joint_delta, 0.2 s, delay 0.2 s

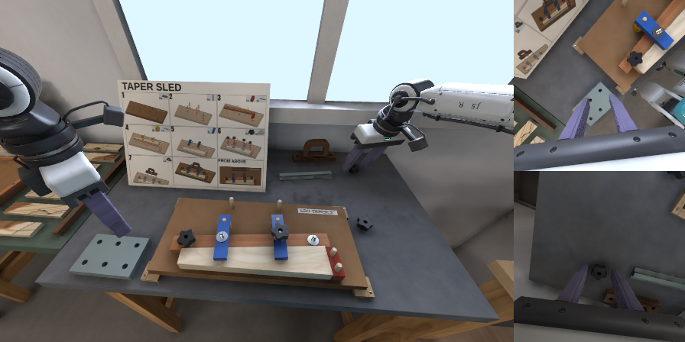R joints 105 36 -121 66 -72 62 12, 639 -298 27, 23 6 -97, -22 98 0, 52. L joints 123 67 -110 124 106 -92 15, 357 284 113, 0 0 -100, -64 -77 0, 44. Torso joints 324. Base. Camera 153 3 439, 74 3 -67, 3 -100 0

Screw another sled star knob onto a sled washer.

R490495501490499493497500
